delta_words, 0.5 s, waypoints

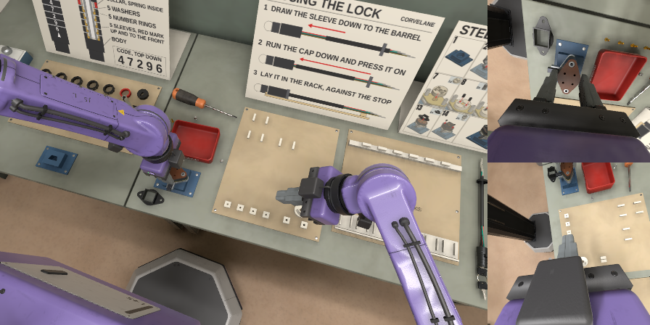R 81 611 162, -62 77 17, 27 0 96, 0. L -181 709 257, 0 100 0, 28 0 96, 43. Base. Camera 787, 0 93 36, 100 0 0

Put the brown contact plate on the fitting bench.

R left 1 down 1 away 1 L up 10 tipaway 0 close 10 B501500501
